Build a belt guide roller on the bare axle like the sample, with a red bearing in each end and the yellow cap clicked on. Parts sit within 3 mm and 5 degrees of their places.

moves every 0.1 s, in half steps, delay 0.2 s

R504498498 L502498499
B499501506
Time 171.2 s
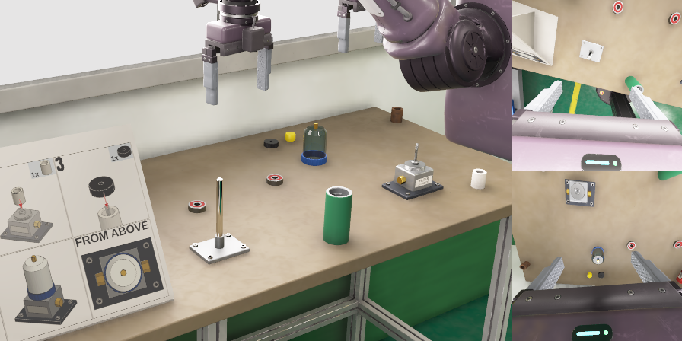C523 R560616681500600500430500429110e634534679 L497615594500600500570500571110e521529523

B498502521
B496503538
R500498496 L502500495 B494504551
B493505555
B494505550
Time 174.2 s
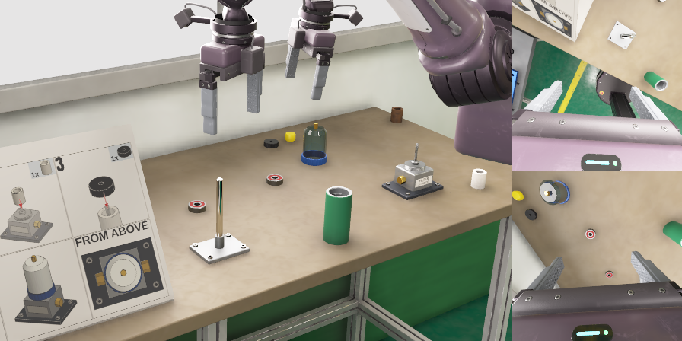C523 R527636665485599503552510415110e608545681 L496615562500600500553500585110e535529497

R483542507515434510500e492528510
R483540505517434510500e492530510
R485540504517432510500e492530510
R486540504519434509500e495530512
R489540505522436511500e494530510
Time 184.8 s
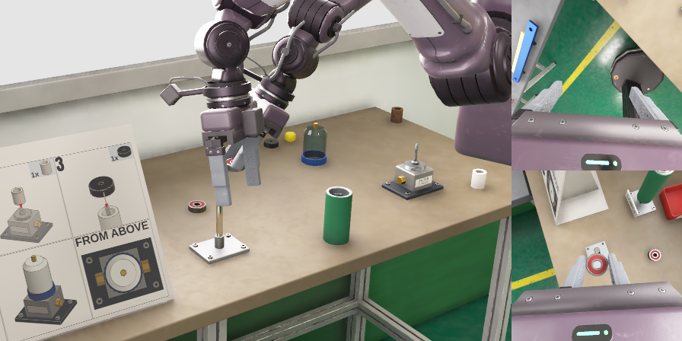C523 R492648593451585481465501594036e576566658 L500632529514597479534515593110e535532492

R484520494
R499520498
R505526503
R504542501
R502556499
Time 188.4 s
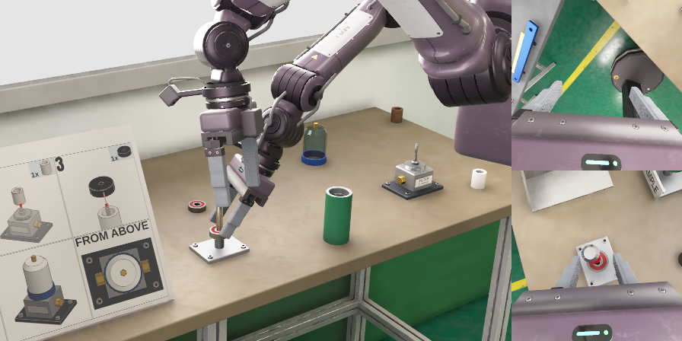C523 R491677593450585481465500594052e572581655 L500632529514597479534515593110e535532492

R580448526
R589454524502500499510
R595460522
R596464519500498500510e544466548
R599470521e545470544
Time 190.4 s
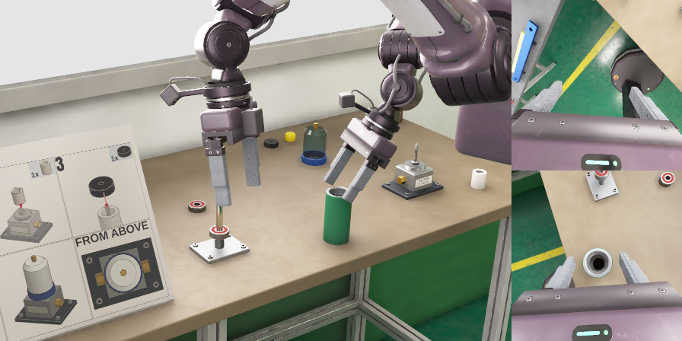C523 R544667606450585482465500594071e597571683 L500632529514597479534515593110e535532492

R501512498500500500460
R498502499500500500460
hold
hold
R502498501500500500460
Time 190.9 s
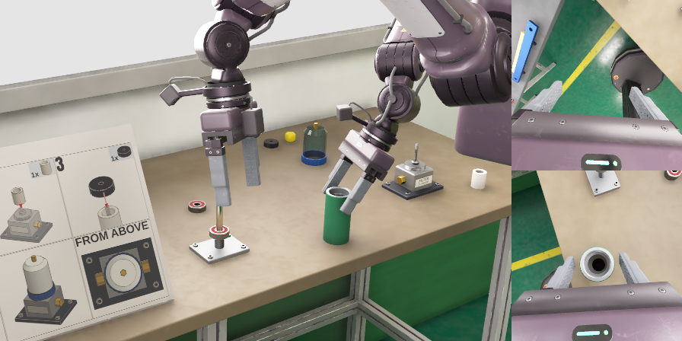C523 R543671606451585482465500594063e595573682 L500632529514597479534515593110e535532492

R502498499500500500460
R502498499500500500490
R502498501500500500490
R502498501500500500490
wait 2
R502476499
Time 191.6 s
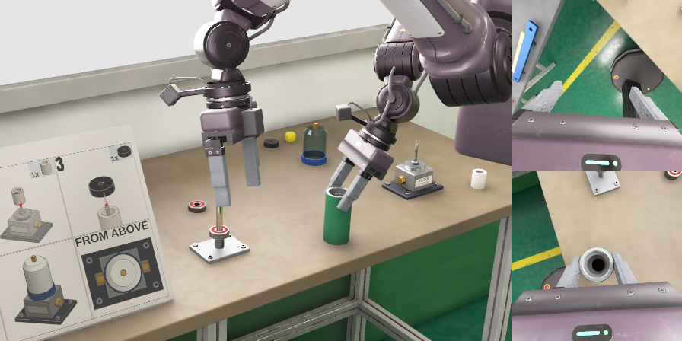C523 R543671606451585482465500594049e595573683 L500632529514597479534515593110e535532492

R496454499
R478436494
R457426487
R440424483e485454477
R433426481e482456472
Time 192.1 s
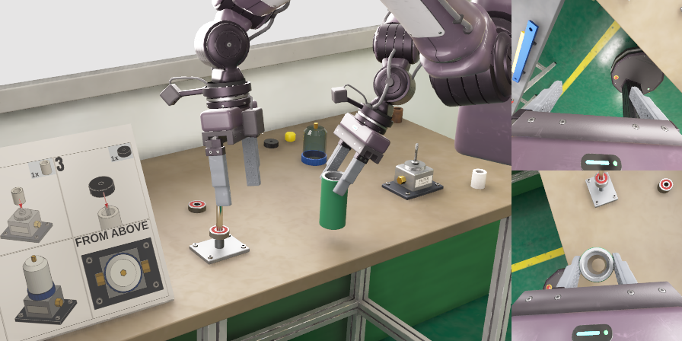C523 R537658604451585482465500594049e595566681 L500632529514597479534515593110e535532492

R428428480e479464468
R426430481499500502500e478470466
R424432481
R424436479
R420444478
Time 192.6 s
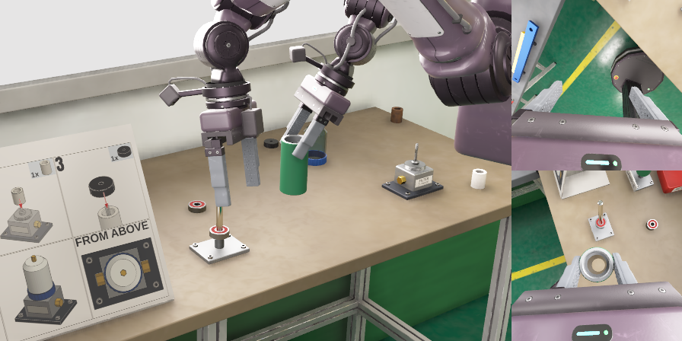C523 R516639599451585481465500594049e589556672 L500632529514597479534515593110e535532492

R415454477
R417474477
R424492479
R444504486
R465508493
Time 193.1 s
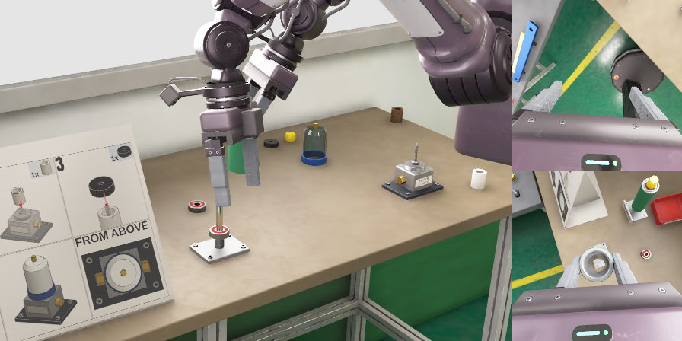C523 R493630593451585481465500594049e579554658 L500632529514597479534515593110e535532492

R485504498
hold
hold
hold
R504520499
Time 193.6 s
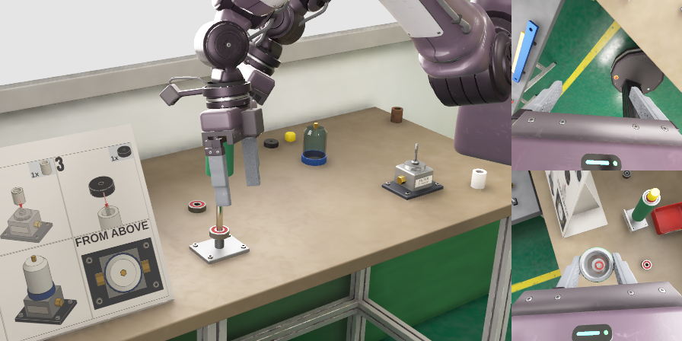C523 R488631592450585481465500594049e577556655 L500632529514597479534515593110e535532492

R504544499
R504566501
R502580501
R504582501
R504572501e487538489
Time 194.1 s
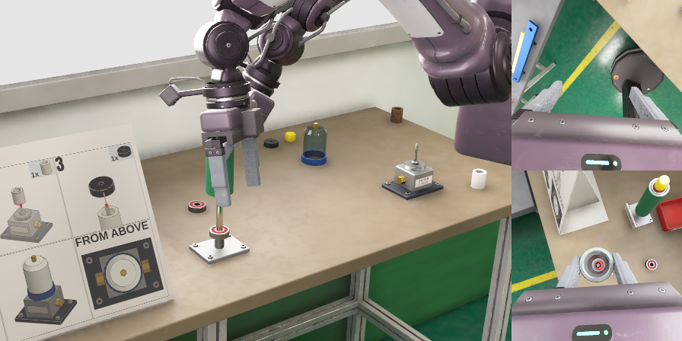C523 R488646592450585481465500594049e574564654 L500632529514597479534515593110e535532492

R504552501
R504532501
R504522501
R504518501
R504516501
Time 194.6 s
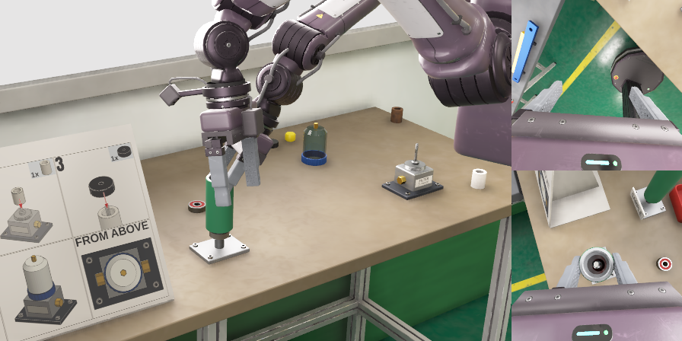C523 R488660592450585481465500594049e572571653 L500632529514597479534515593110e535532492

R502514501
R502508501
hold
hold
hold
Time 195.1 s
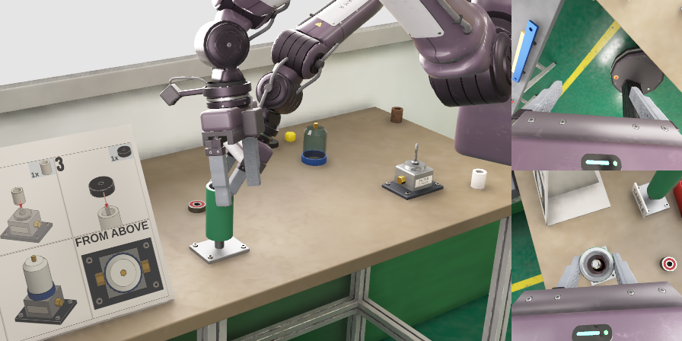C523 R488663592450585481465500594049e572573653 L500632529514597479534515593110e535532492

R504502501500500500516
R504500501
R504498501
hold
hold
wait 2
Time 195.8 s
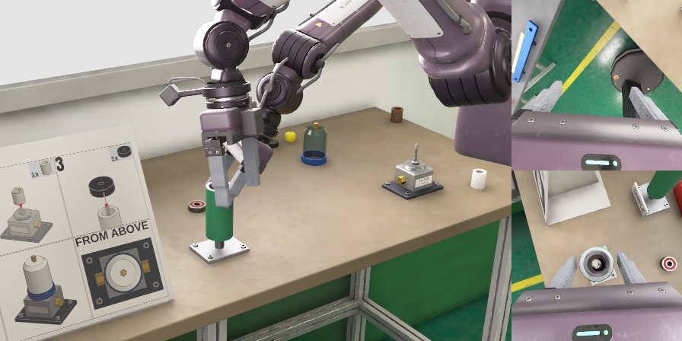C523 R488663592450585481465500594065e572573653 L500632529514597479534515593110e535532492

hold
R507480502
R511458503
R516436506
R518424512500502500497
R507434533502506499500
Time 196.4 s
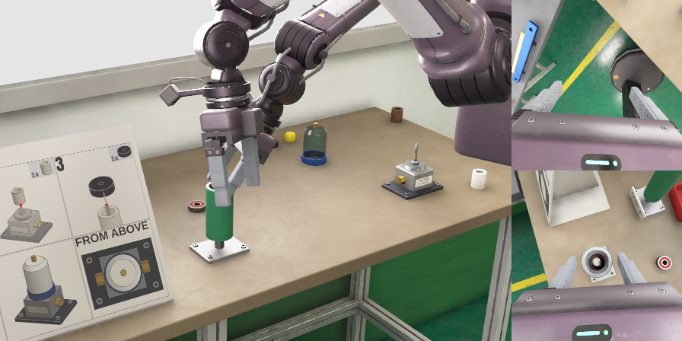C523 R490655592450584481465500594065e574568655 L500632529514597479534515593110e535532492

R492458556501510498500
R478492572499514498500
R467520584498518501500
R465536584501518502496
R468544581501516502495e498526507
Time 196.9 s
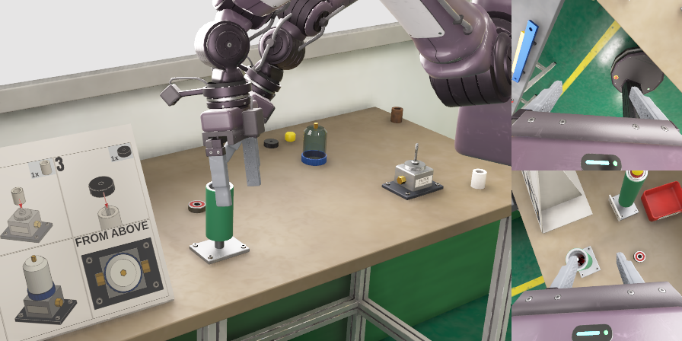C523 R486647608449585487475501597062e578564661 L500632529514597479534515593110e535532492

R472554572500514500500
R475562567500512500500
R480572555501510502500
R484578548501508502500
R489576536
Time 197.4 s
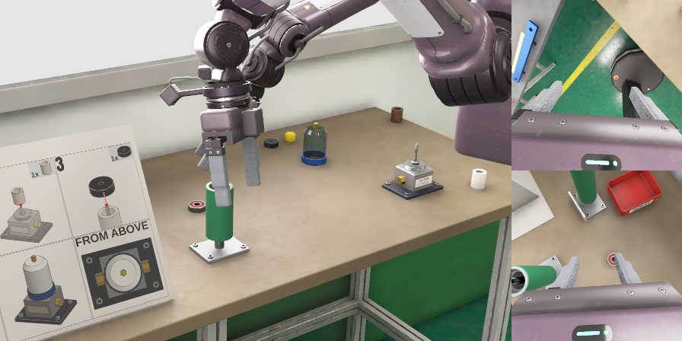C523 R478664628448585494488500599057e577574663 L500632529514597479534515593110e535532492

R493570529500502500500
R499552519
R501534510
R501514504
R504504501
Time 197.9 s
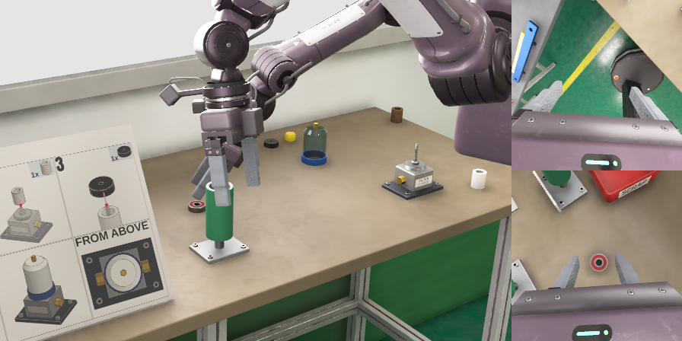C523 R475681635448585495490500599057e575586660 L500632529514597479534515593110e535532492

hold
hold
R502510501
R502522499
R502526499
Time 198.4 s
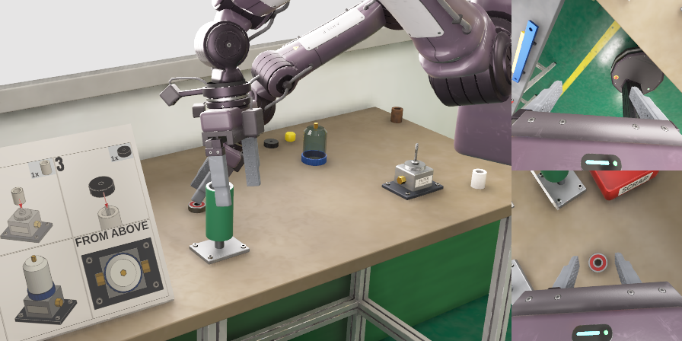C523 R475683635448585495490500600057e575587660 L500632529514597479534515593110e535532492

R502520499501500502460
R502508499501500502460
R498500501500502500460
hold
R502498499500500500460
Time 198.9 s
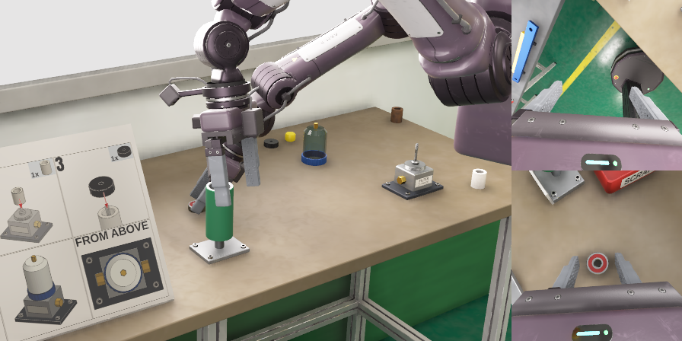C523 R474687635447585495491500600046e574590658 L500632529514597479534515593110e535532492

R504498501500500500490
R504498501500500500490
R502498501500500500490
hold
hold
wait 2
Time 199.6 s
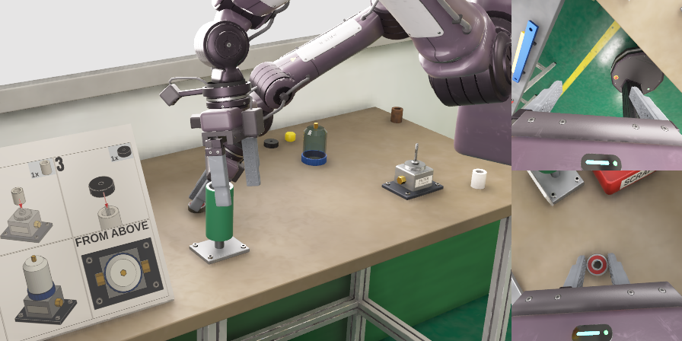C523 R474687635448585495491500600036e574590657 L500632529514597479534515593110e535532492

hold
R506476498
R507452494500498500500
R509428479500494500500
R516416460500492500500
R521412449500490500500e503438503
R523414440500486500500
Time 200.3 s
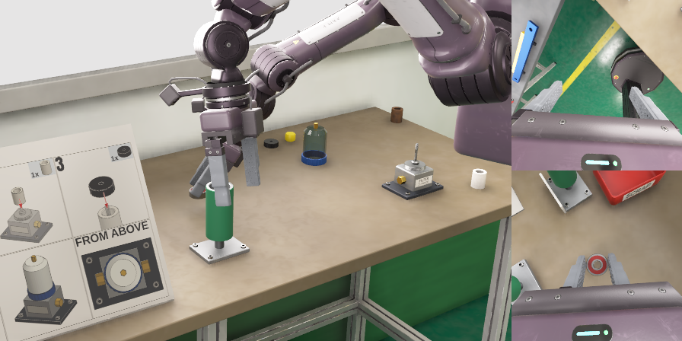C523 R476673630448585493487500599036e575581661 L500632529514597479534515593110e535532492

R524414436500486500500
R523418432498486501500
R526426427500486500500
R530438419500486500500
R531462415500486500500
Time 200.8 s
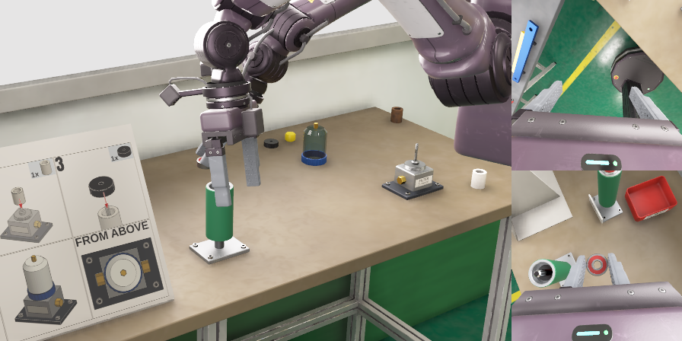C523 R482651611449585487474500597036e577566660 L500632529514597479534515593110e535532492

R530486419500488500500
R525504437500492500500
R516510460500494500500
R509508481
R505502497498500501500
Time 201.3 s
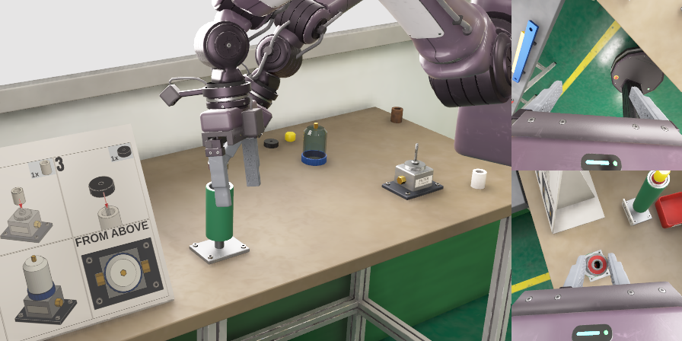C523 R487647592450585482465499594036e574564654 L500632529514597479534515593110e535532492

hold
hold
R504504499
R504514499
R502518501
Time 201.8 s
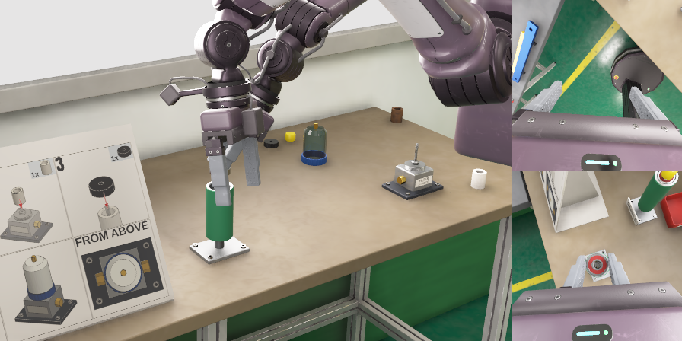C523 R488648592450585481465500594036e574565654 L500632529514597479534515593110e535532492

R502516501
R504516501
R504516501
R502514501
R502512501
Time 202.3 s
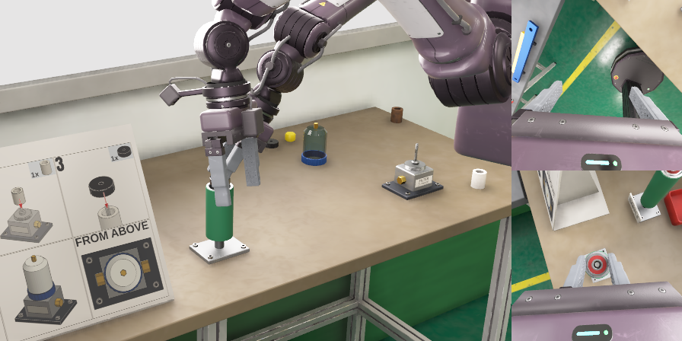C523 R488654592450585481465500594036e573568654 L500632529514597479534515593110e535532492

R504508501
R504502501
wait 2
R502496501500500500510
R502494501
hold
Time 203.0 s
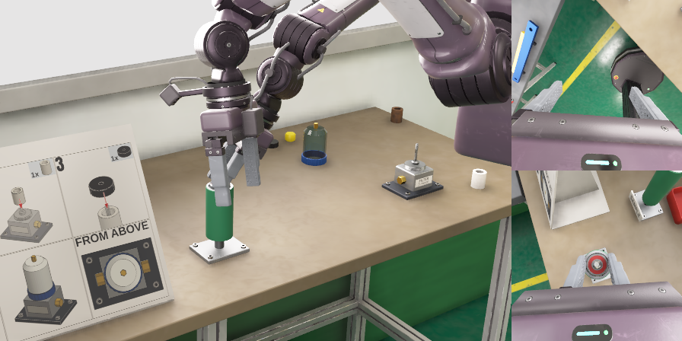C523 R488656592450585481465500594036e573569654 L500632529514597479534515593110e535532492

hold
hold
hold
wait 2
R511478503
R520456511
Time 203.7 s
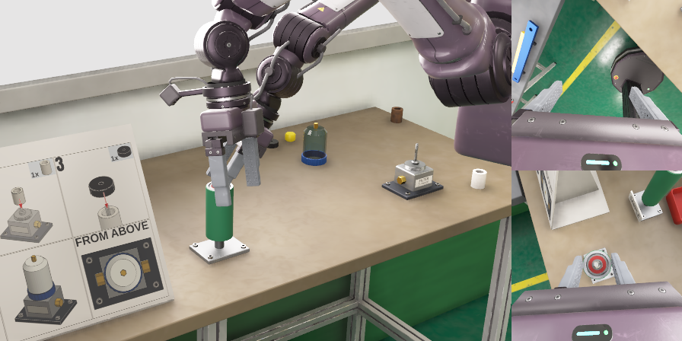C523 R488655592450585481465500594046e573568654 L500632529514597479534515593110e535532492

R520450536500502500500
R518460566500506500500
R509480589500508500500e533480547
R502500601500508500500
R498512606500508500500
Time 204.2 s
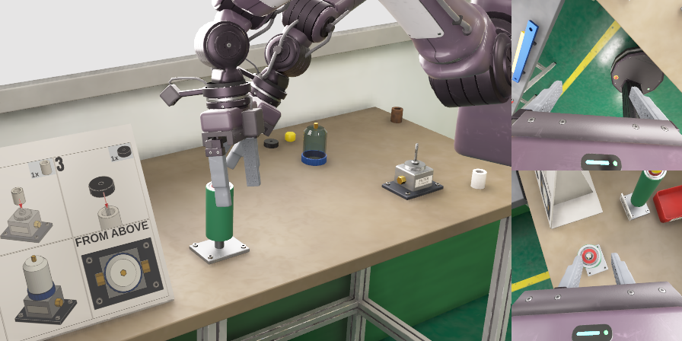C523 R492646602450585483468500595046e580562663 L500632529514597479534515593110e535532492

R500518606499508498500
R500518606500510500500
R502518607501510502500
R506518606500510500500
R510518605500510500500
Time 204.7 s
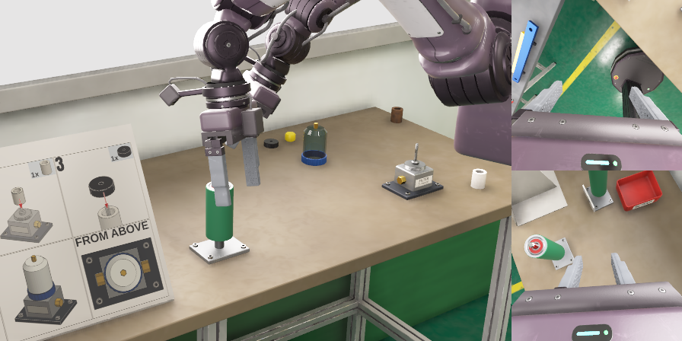C523 R491650631449585487476500597046e590564676 L500632529514597479534515593110e535532492

R512518605500510500500
R514518606500510500500e530508525
R519520602500510500500
R524518603501510502500
R532520601500508500500
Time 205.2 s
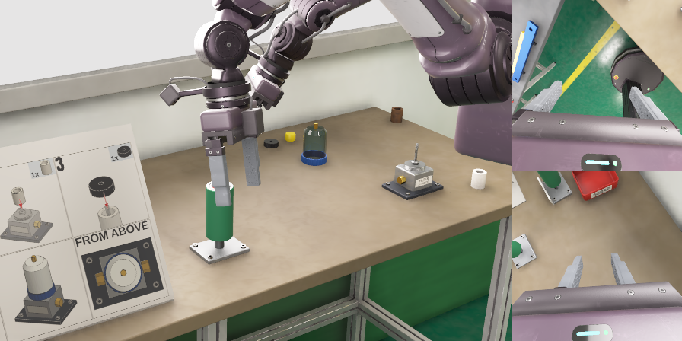C523 R494655661448585492485500599046e599567684 L500632529514597479534515593110e535532492

R535518600500510500500
R539518597500510500500
R545520596500510500500
R548518595500510500500
R552518592500508500500
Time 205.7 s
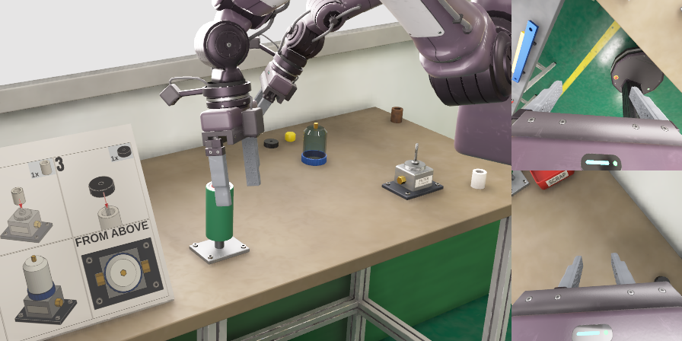C523 R503661688447585497494500600046e611571691 L500632529514597479534515593110e535532492

R554520591502508501500
R554524591500510500500
R549528590500510500500
R546532587500508500500e519536507
R542540580500506500500e510542508
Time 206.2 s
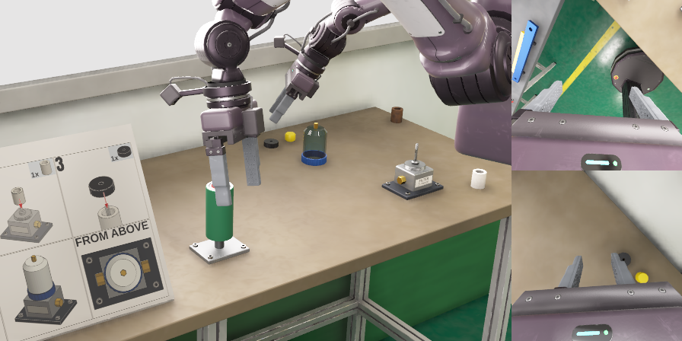C523 R518667714447585501503500600046e621575695 L500632529514597479534515593110e535532492

R535542567500504500500e498536499
R523536546
R513528525502502501500
R508514512
hold
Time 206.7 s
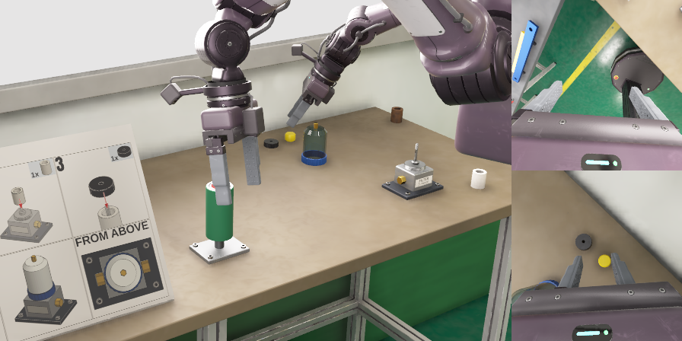C523 R527678732447585503507501600046e623583696 L500631530514597479534516593110e535532492

hold
hold
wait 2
R499498496
hold
hold
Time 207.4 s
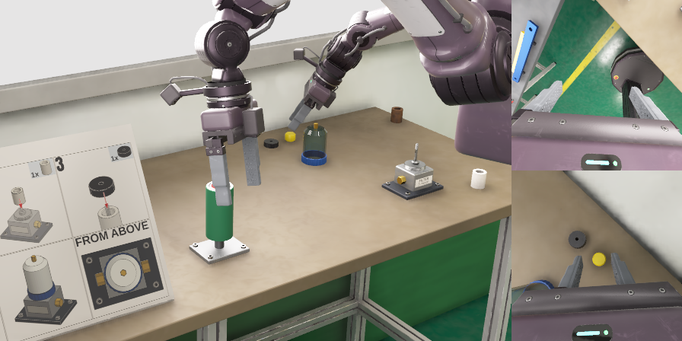C523 R527679733447585504508500600046e623584696 L500632529514597479534516593110e535532492

hold
R497516503
R491532506
R494534502
R498526499500500500460
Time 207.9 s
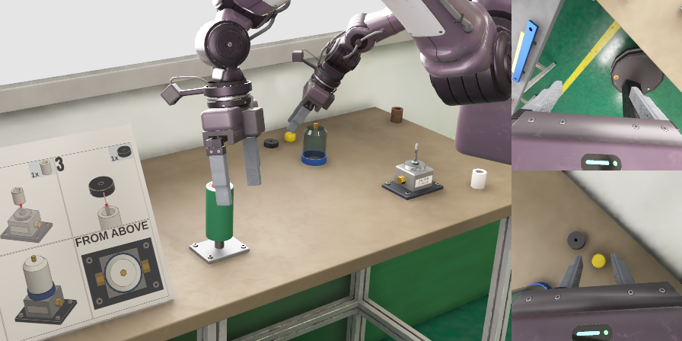C523 R526683734447585504508500600046e620586695 L500631529514597479534516593110e535532492

R499514498500500500460
R498502499500500500460
hold
R499498498500500500464
hold
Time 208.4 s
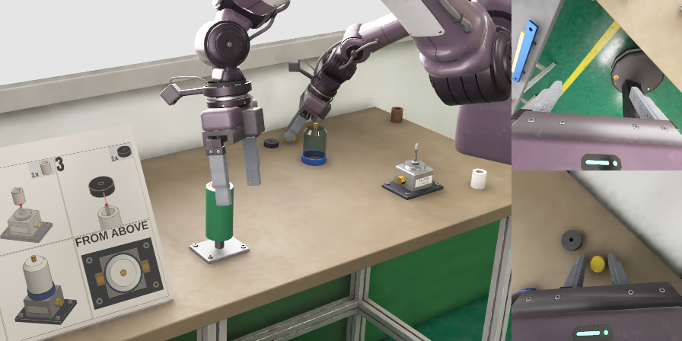C523 R525687734447585504508500600026e617589694 L500631529514597479534516593110e535532492

hold
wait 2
R503476497
R502452493
R496434476500498500500
R491428453500496500500
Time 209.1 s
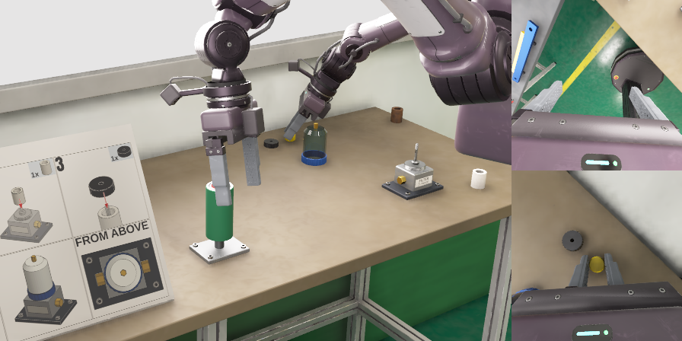C523 R524684734447585504508500600025e619586695 L500632529514597479534516593110e535532492

R485434429500494500500
R480446412500492500500
R478460404500490500500
R477470400500490500500
R477476399498492501500e482484495
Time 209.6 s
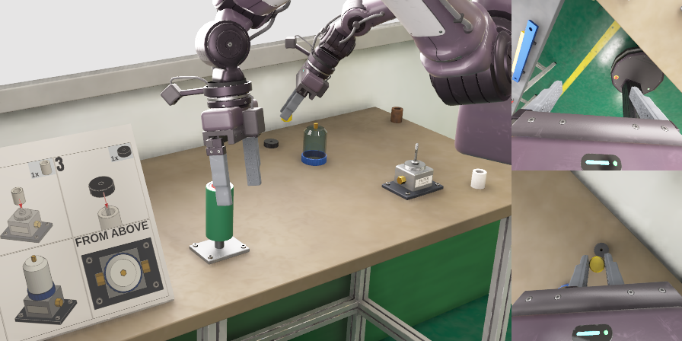C523 R520667716447585502503499600025e624577696 L500632529514597479534516593110e535532492

R477480399500490500500
R479480398500490500500
R479480398500490500500
R477480399500490500500
R477482399498490499500
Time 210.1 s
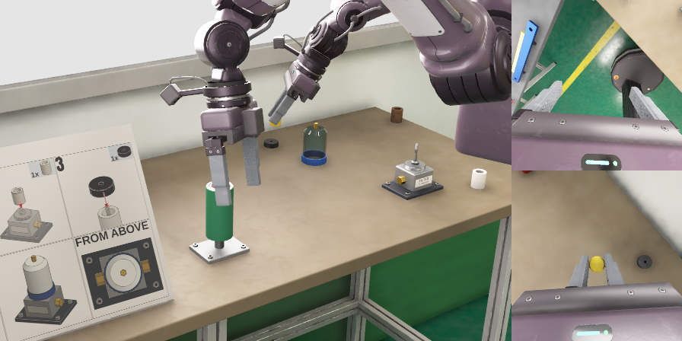C523 R513661688447585497494500600025e619573694 L500632529514597479534516593110e535532492

R479482398498490501500e455488481
R479480398500492500500
R479478398500492500500
R479480398500490500500
R479482398500490500500
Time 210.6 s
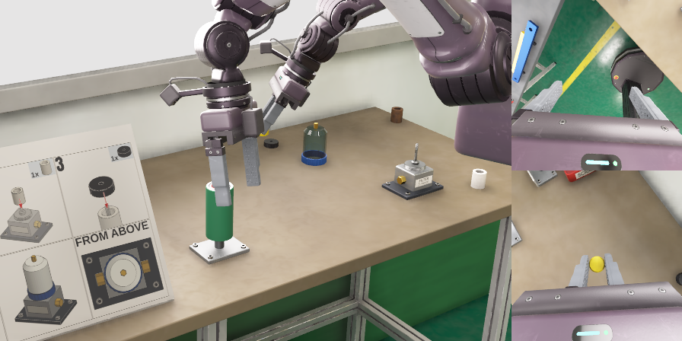C523 R505656660448585492485500599025e607570689 L500632529514597479534515593110e535532492

R479482400500490500500
R477480400500490500500
R479480400500490500500e444490453
R479480398501492502500e445492449
R479480398499492502500e446496444
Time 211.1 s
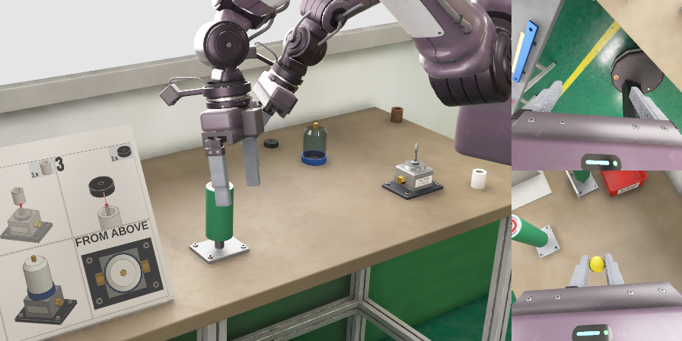C523 R498652632449585487475500597025e592568679 L500632529514597479534515593110e535532492

R479484400498492501500
R480486402500492500500
R481492406500492500500
R484496417500494500500
R487498437501496502500
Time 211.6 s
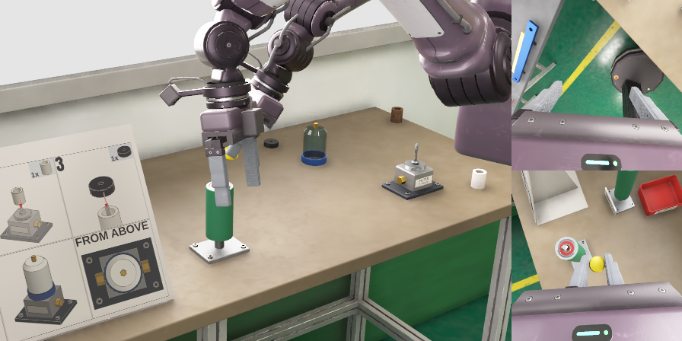C523 R491648604450585483468500595025e578568663 L500632529514597479534515593110e535532492

R493500458
R499500482
hold
hold
hold
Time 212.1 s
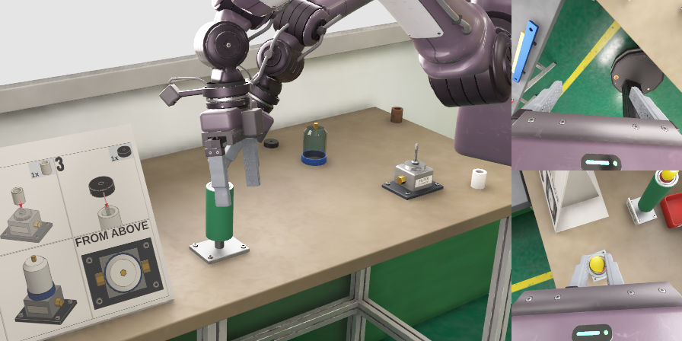C523 R488648591450585482465499594025e573569655 L500632529514597479534515593110e535532492

hold
hold
hold
hold
R505498503
hold
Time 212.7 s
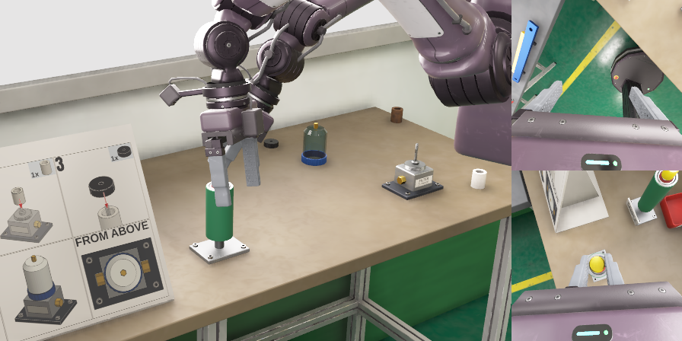C523 R488648592450585482465500594025e573569655 L500632529514597479534515593110e535532492

hold
hold
R502508499
R502516499
R504520501
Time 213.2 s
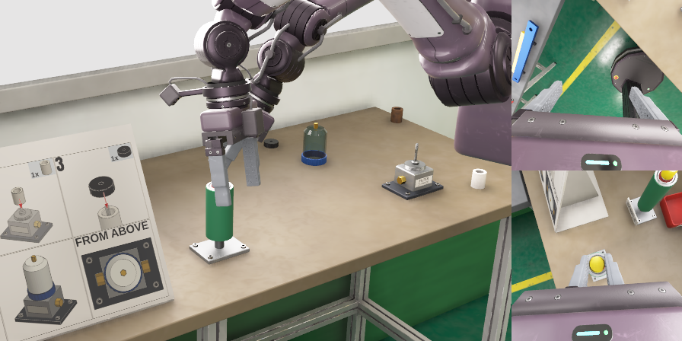C523 R488649592450585482465500594025e573569655 L500632529514597479534515593110e535532492

R504520501
R504518501
R502518501
R502518501
R504524501
